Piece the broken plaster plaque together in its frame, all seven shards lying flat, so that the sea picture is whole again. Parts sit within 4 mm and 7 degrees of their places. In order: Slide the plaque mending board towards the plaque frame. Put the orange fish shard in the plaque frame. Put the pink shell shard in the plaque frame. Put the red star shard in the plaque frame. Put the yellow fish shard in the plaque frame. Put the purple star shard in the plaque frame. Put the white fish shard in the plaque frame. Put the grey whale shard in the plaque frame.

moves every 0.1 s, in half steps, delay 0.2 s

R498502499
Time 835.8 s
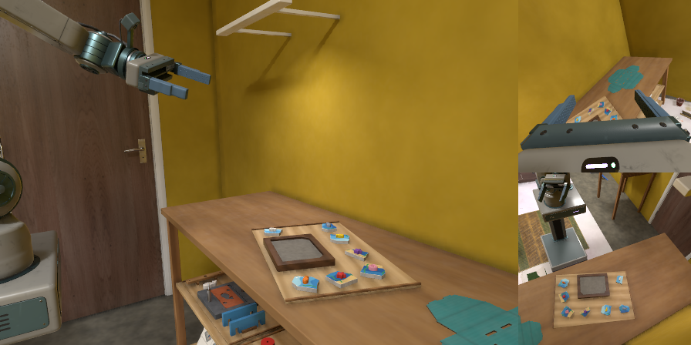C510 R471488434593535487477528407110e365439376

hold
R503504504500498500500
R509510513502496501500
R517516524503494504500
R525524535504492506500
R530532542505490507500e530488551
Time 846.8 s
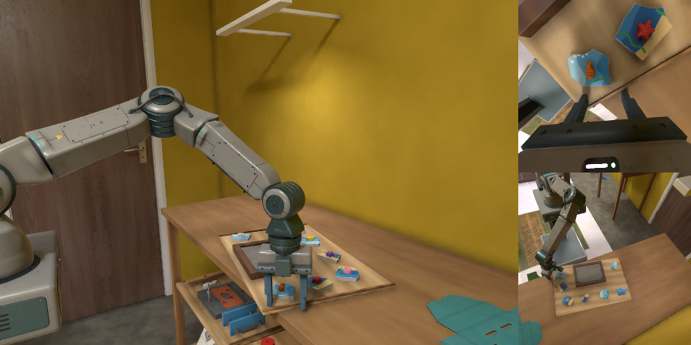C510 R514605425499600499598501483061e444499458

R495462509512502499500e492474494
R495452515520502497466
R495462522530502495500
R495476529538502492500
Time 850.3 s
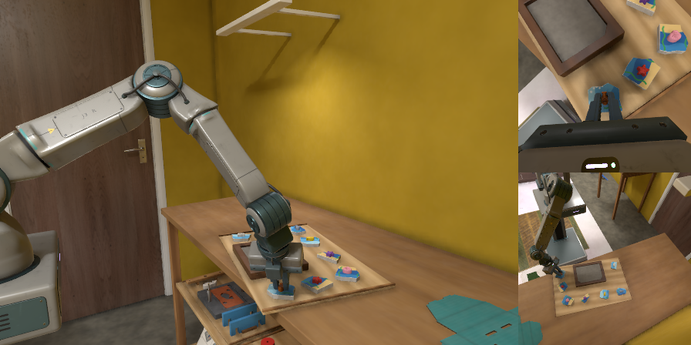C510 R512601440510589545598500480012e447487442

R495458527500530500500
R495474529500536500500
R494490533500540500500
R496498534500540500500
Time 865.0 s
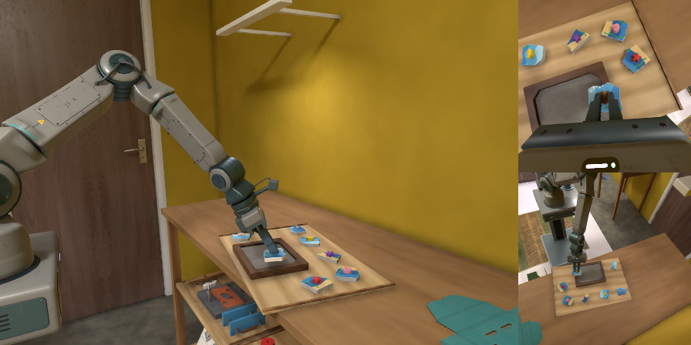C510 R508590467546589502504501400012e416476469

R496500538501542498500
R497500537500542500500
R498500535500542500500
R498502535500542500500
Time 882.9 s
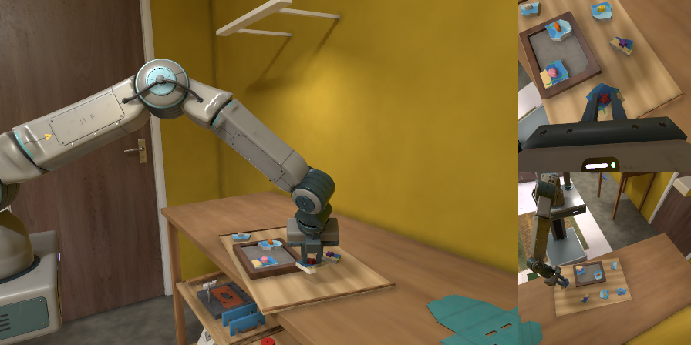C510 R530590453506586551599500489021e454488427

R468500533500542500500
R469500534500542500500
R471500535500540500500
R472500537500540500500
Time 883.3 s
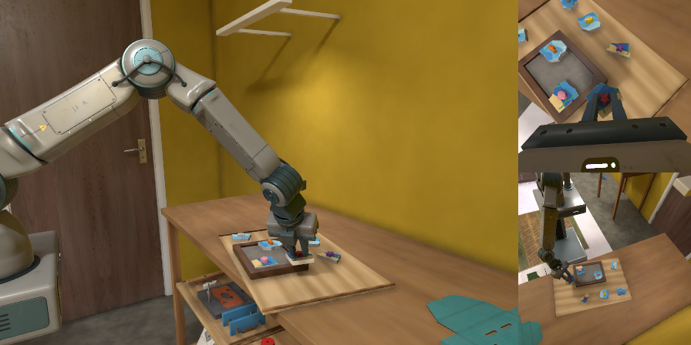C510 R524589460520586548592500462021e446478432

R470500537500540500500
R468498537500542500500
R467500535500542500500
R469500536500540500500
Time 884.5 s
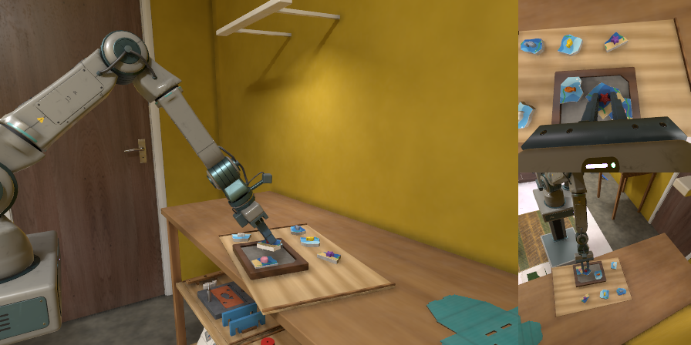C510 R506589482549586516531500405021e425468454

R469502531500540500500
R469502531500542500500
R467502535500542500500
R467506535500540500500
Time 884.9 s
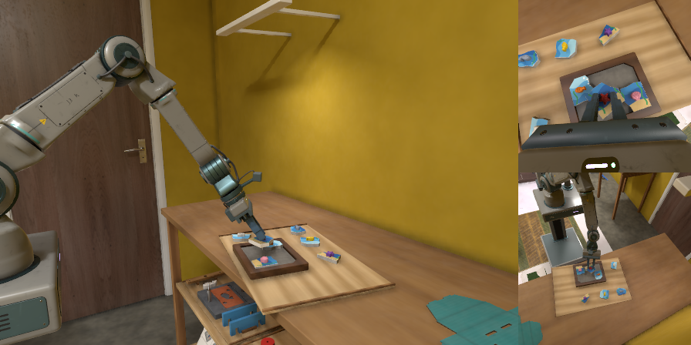C510 R500589488551586501503500400021e421469459

R469516534500534500500
R478524527500530500500
R485526517498520499500
R492520507
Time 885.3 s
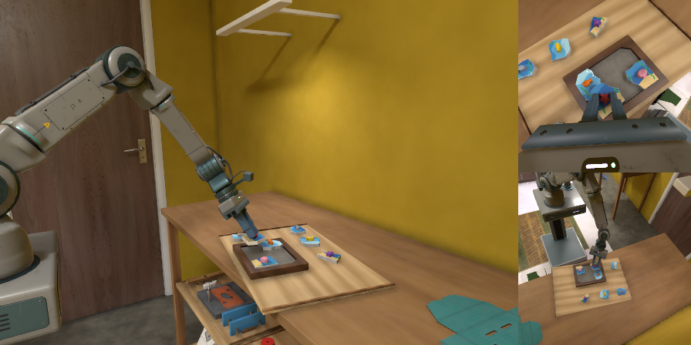C510 R493591496550586488476500403021e418473465

R496510500501502498500
hold
hold
hold
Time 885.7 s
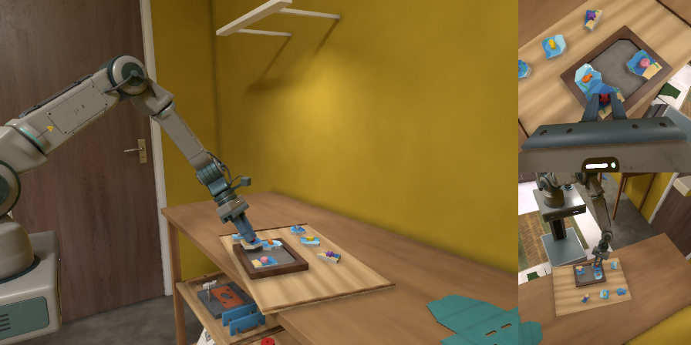C510 R492594497549586484470500405021e418478469

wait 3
R496502498
R496504498500498500500
R496508498
R499510497
R498512499
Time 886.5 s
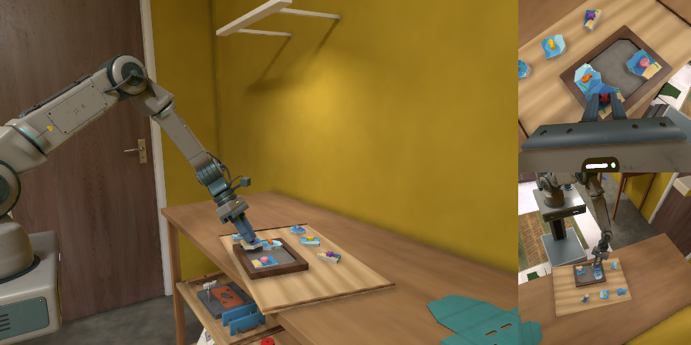C510 R492594497549586485470500405021e418478469

R498510499
R497508501
R496504503
R495504502
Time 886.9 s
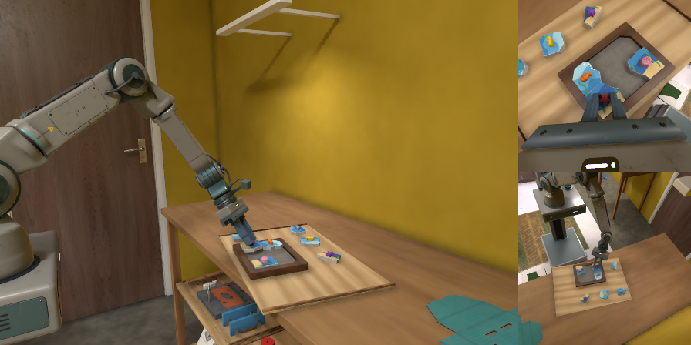C510 R492596497549586485471500404021e418479470

R496506500
hold
hold
hold
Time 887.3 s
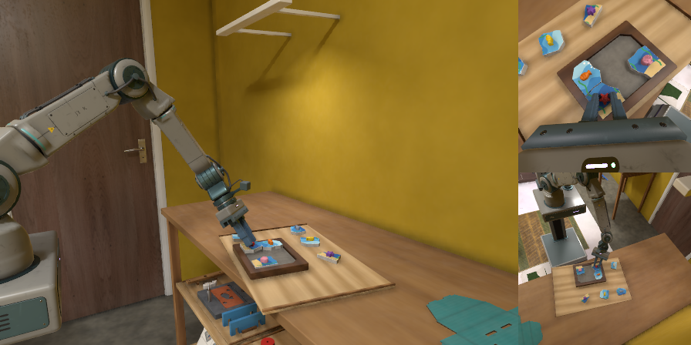C510 R491597497549586485471500404021e418480471

hold
hold
R497502501
hold
hold
R497502501500500500515
R497502501500500500509
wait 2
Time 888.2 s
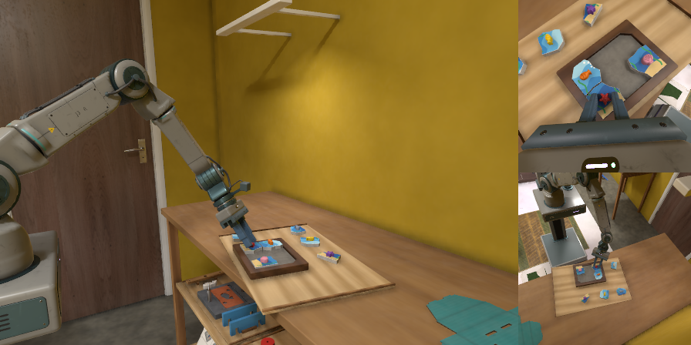C510 R491598498549586485471500404036e418480471

R497494496
R497482496
R506470501
R522462509502496501500
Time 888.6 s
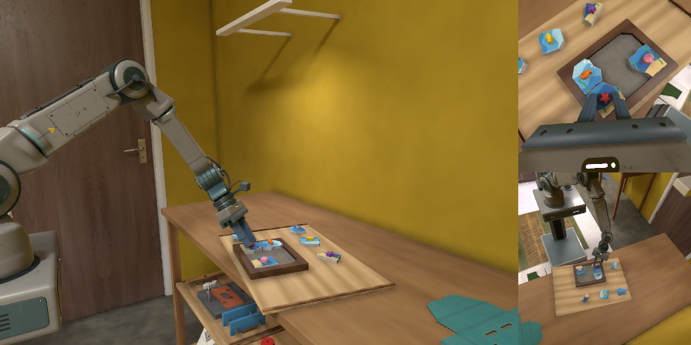C510 R491598498549586484471500404030e418480471

R546468519502490501497
R571484529500486500507
R591498537501484498500
R604502542501482498500
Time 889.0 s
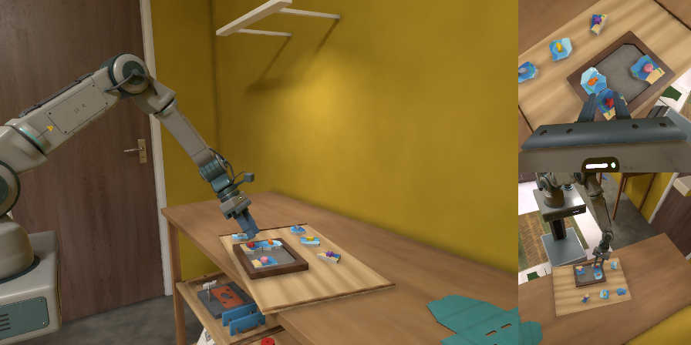C510 R496591500549586487474500404029e420477467

R609500542501480498500
R610498544501480498500
R603506545501482498500
R592516540501484498500
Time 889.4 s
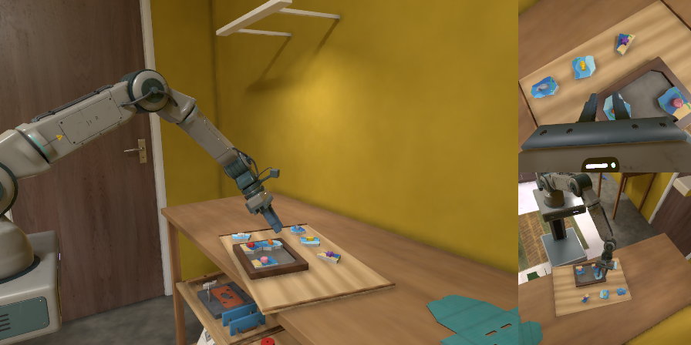C510 R516590508551586492485500401027e433488464

R565524526503488499500
R534522513503492499500
R511514505
hold
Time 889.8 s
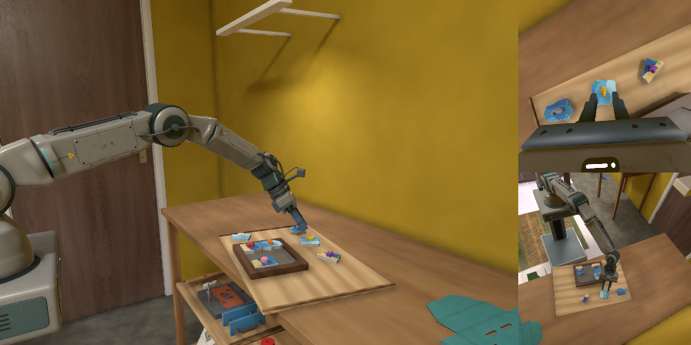C510 R535593515551586498496500400027e444508462

R498504499
hold
hold
hold
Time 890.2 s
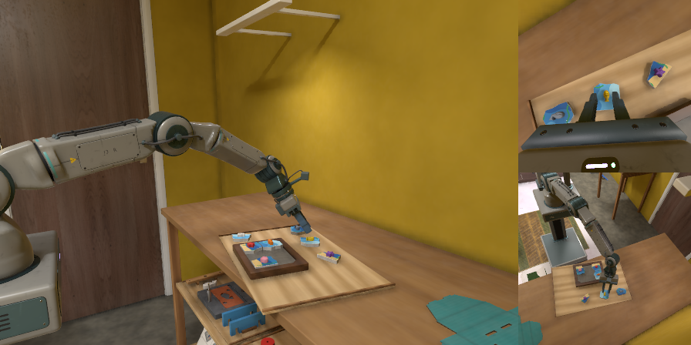C510 R536595516552586499497500400027e444511462

hold
R505508494
R513516491
R514526489
R510524494
R503522495
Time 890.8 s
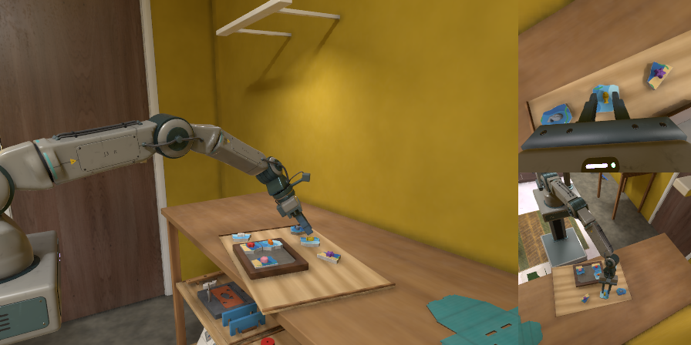C510 R538596516552586499498500400027e445513462

R499516497
R499510497
hold
hold
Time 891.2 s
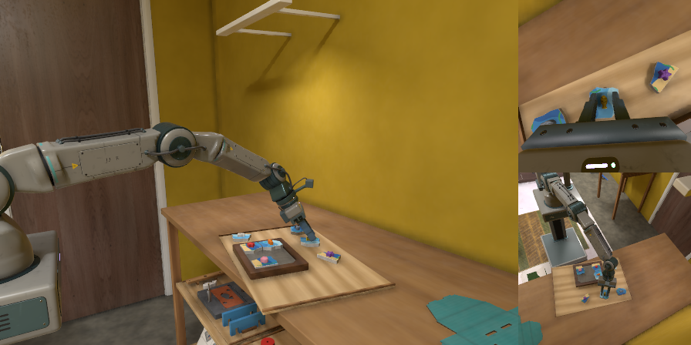C510 R540601515552586499497500400027e446518462

R496500498
R496500498500500500473
hold
hold
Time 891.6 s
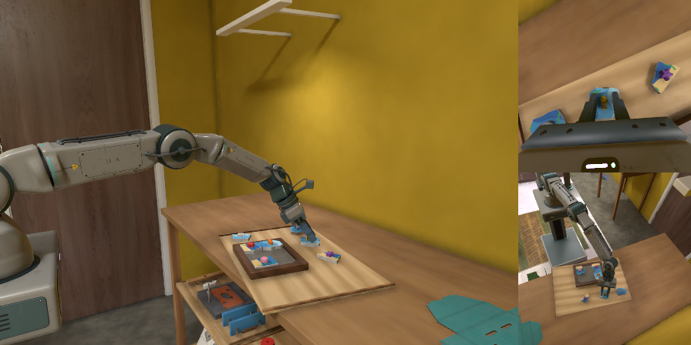C510 R540601515552586499497500400027e446519462

hold
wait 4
R496500496
hold
hold
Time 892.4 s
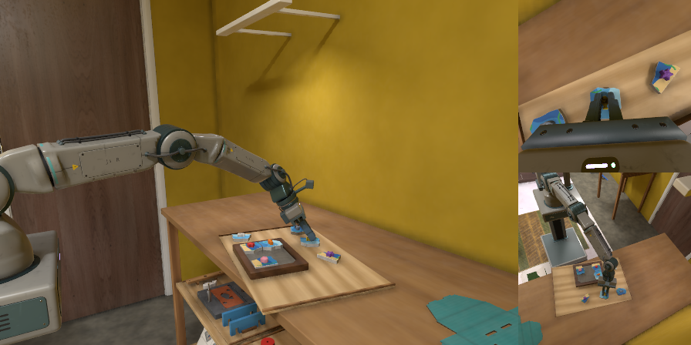C510 R540601515552586499497500400012e446519462

hold
hold
Re509514487
Re516518481
Re520522479
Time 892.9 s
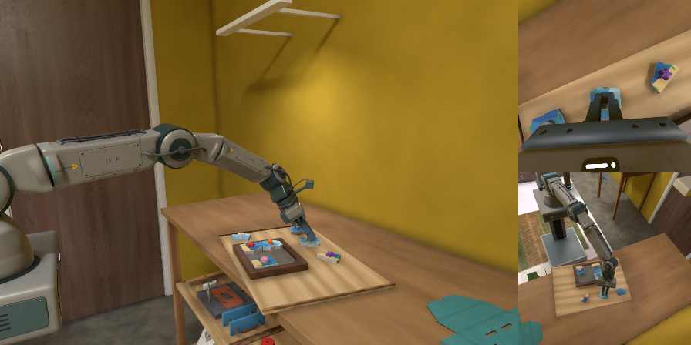C510 R540601515552586499498500400012e446519462

Re519524476
Re518526478
Re514526480
Re513528479
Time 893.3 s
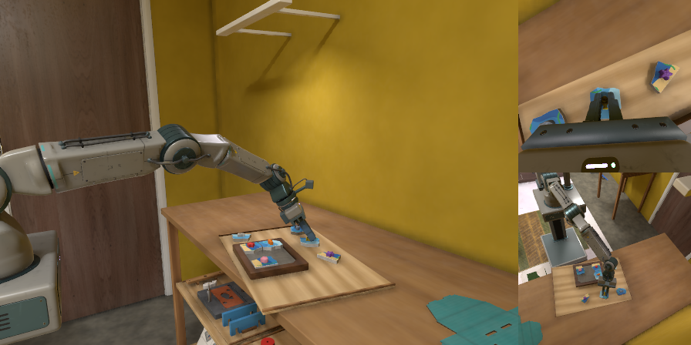C510 R540601515552586499497500400012e450520457

Re513532479
Re513536484
Re510538485
R496500498e509536487
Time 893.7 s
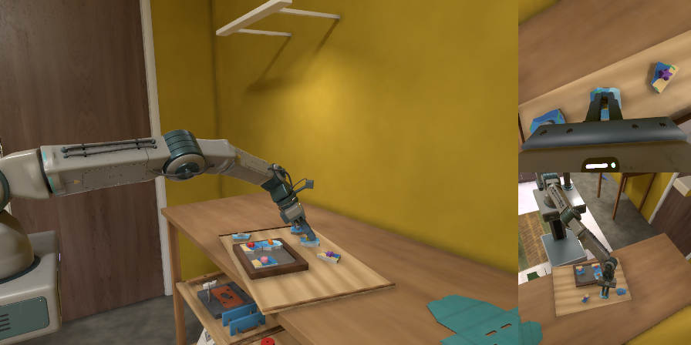C510 R540601515552586499498500400012e453524453

Re506536488
hold
hold
hold
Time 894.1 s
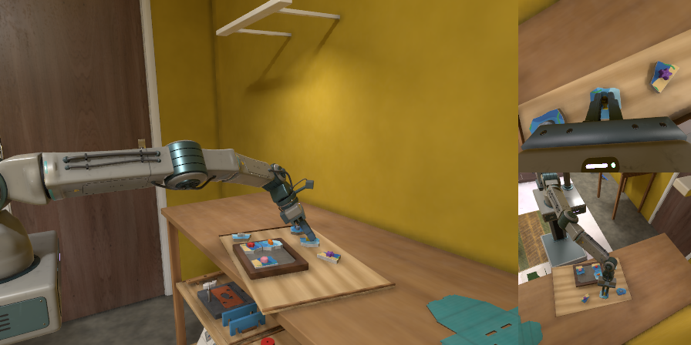C510 R540601515552586499497500400012e456529449

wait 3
Re500618482
Re496634482
Re491630487
Re486604497
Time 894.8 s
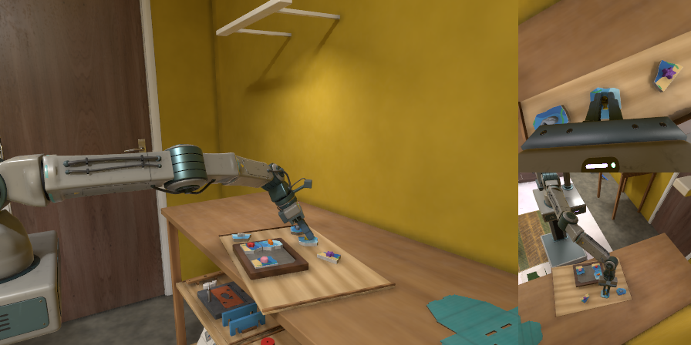C510 R537601518551586501501500400012e456531449

hold
hold
hold
hold
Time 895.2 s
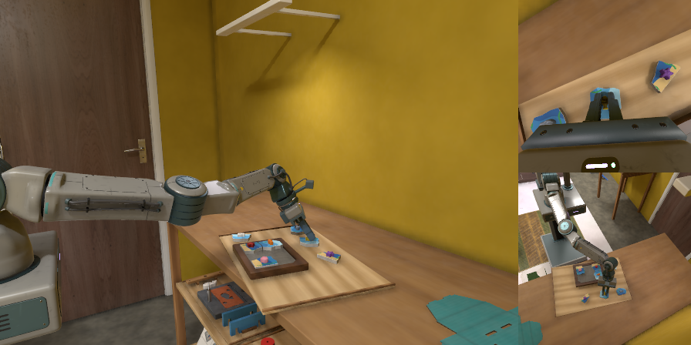C510 R540601515551586499498501400012e455549446

R497488496
R496472496
R494452495
R491440491e513460487
